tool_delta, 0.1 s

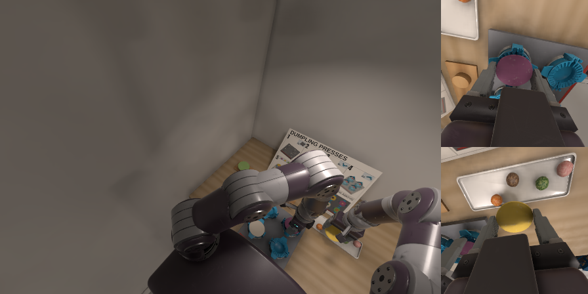R 489 796 207, 0 100 0, 75 0 -66, 69. L 325 808 240, 0 100 0, -67 0 -74, 69. Base. Camera 882, 0 76 65, 100 0 0

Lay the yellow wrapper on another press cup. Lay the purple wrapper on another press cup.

R500500500500500500497 L500500509500500500497 B500500500
